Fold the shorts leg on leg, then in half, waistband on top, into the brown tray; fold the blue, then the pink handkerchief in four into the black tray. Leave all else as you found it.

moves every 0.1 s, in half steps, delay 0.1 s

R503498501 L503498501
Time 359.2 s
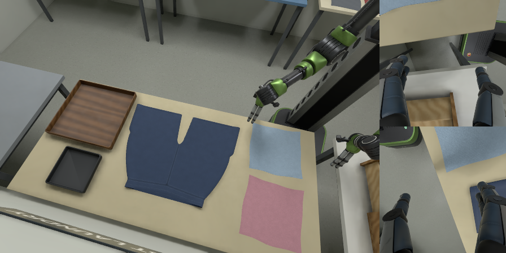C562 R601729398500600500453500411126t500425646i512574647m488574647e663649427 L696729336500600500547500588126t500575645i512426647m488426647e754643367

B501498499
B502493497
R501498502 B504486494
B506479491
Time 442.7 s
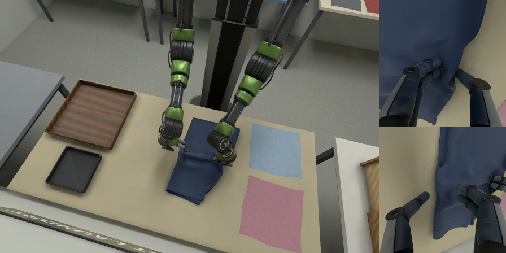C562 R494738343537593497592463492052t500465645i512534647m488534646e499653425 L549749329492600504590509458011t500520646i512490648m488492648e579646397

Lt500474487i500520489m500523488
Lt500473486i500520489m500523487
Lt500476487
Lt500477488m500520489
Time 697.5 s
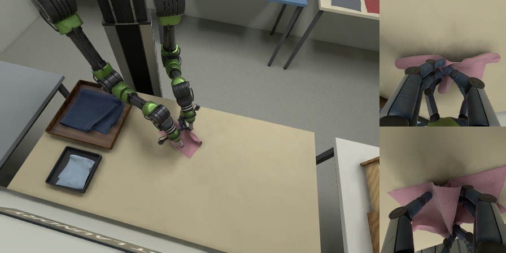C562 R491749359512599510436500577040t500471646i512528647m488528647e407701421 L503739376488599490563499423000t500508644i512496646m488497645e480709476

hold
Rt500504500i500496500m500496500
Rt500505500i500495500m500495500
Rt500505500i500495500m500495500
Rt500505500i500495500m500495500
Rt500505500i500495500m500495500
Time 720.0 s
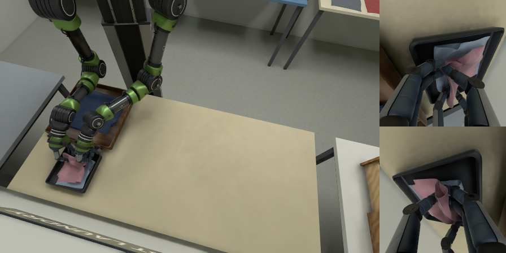C562 R356743332502592460546535582000t500492646i512505647m488506648e375711454 L378744332476593472462464415000t500507643i512496646m488497645e457702427

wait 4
R502496503502502499500t500527484i500480489m500479488 L501496502t500480489i500516491m500516491
R503494505506502498500t500511493i500494495m500494494 L501494502t500494496i500503497m500502497
R504490509508500497500t500492498i500511498m500511498 L502490503503500501500t500510501i500487500m500486501
R506488513511500498500t500484500i500517499m500516499 L503486505504500499500t500517502i500482501m500483501
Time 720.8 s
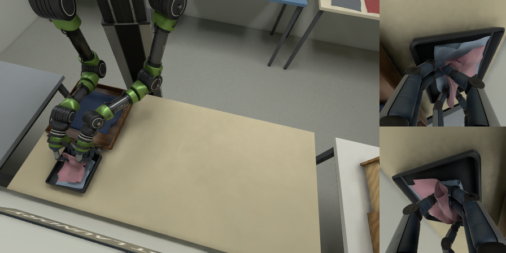C562 R356743333502592461546534582000t500492646i512506647m488507648e375711454 L378744332476593472462464415000t500507643i512495646m488496645e457702427

R507488517511500498500t500481501i500518500m500517500 L503484505506500498500t500519503i500481501m500480502
R507488517512500497500t500489501i500511501m500510501 L504482507508500497500t500510502i500489501m500489501
R506488520509500496500t500497500i500504500 L503482508i500496500
R505488518509500496500 L504484509506500498500t500499500
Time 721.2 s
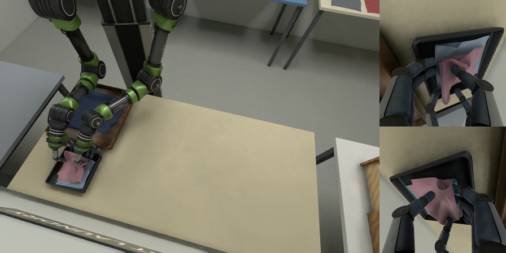C562 R357742335503594466547529584031t500475645i512523646m488523646e375711452 L379742332477594475462467414030t500525645i512477646m488477647e456701426

R505486518508500497500i500499500 L504484509506500498500t500499500m500501500
R505486518508500497500m500499500 L506484508506500498500
R506488520506500498500 L507484507506500498500
R504488521506500498500 L507484507
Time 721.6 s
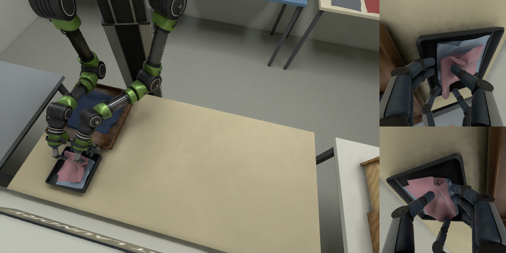C562 R357740338505596471547523585031t500475645i512523646m488523647e375711452 L379739334477595478462471412030t500524646i512477646m488477647e456701426

R504488521 L507484507506500498500
R504488521 L507484507506500498500
R503486519503500501500 L506482506506500498500
R503484515 L507482503506500498500
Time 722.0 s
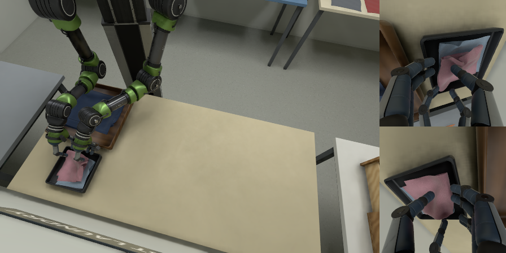C562 R358738341505596473547521586030t500475645i512523646m488523647e375711453 L380737335478596481461474412030t500524646i512477646m488477647e456701425

R503484512 L507482503
R501482509 L506484501504500499500
R500482507 L506484501504500499500
R500480507 L506482501504500499500
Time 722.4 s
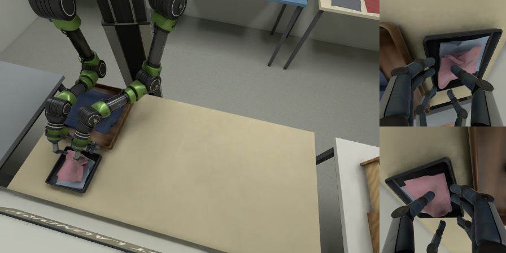C562 R358736343505596474547520586030t500475645i512523646m488523647e375711454 L381734335479596484461477411030t500524646i512477646m488477647e455700424

R499478506 L507482500503500498500
R499476506 L507482500503500498500
R498476504 L506482498
R499478506 L506484498503500501500
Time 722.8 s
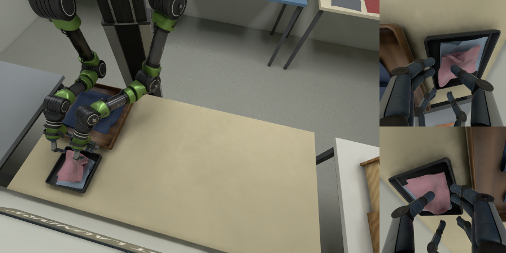C562 R358733344505596474547520586030t500475645i512523646m488523647e375711454 L382732335480597486461479410030t500524646i512477646m488477647e455699423

R499480503 L504486499
R499484503 L504490499
L503494501502500499500
hold
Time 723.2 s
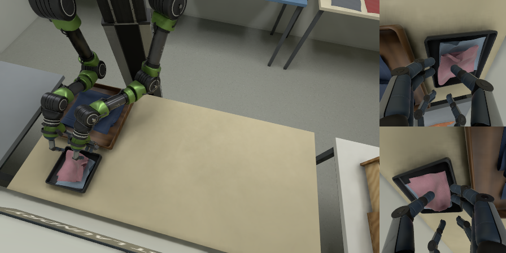C562 R357730344505596474547520586030t500475645i512523646m488523647e375711453 L382730334480597487461480410030t500524646i512477646m488477647e454699422

hold
L502498503
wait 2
R501498497t500505500i500496500m500495500 L498498497t500495500i500504500m500505500
R498498489502500499500 L495498489
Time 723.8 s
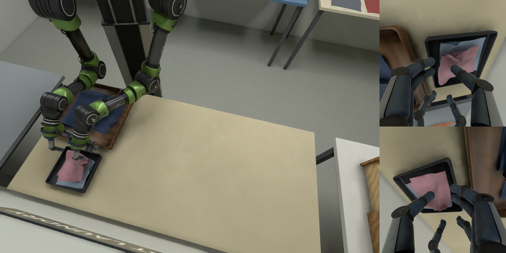C562 R357729344505597474547520586030t500475645i512523646m488523647e375711452 L382730334480597488461481410030t500524646i512477646m488477647e454699422

R496500479503500498500t500505500i500496500m500495500 L490496478499500503500t500494500i500504500m500505500
R492502467505498497500t500505500i500496500m500494500 L485496469t500494500i500504500m500505500
R491502458505498497500t500505500i500496500m500495500 L481496460499500506500t500494500i500504500m500505500
R489504450507498496500t500505500i500496500m500494500 L475494454t500494500i500504500m500505500
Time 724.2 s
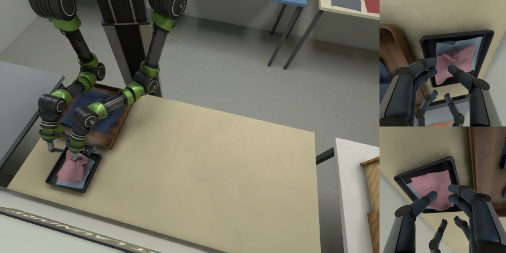C562 R356730341506597476547518586019t500481645i512518646m488517647e375711448 L381729331480597488461481410018t500517646i512481646m488483647e453697419

R488504448507500496500t500505500i500496500m500494500 L474494450499498506500t500494500i500504500m500505500
R486504447507500496500t500505500i500496500m500494499 L473494451t500494500i500504500m500505500
R488504453507500496500t500505500i500496500m500494499 L476496456t500494500i500504500m500505500
R490506456505498497500t500505500i500496500m500495500 L479496461499498503500t500495500i500504500m500506500
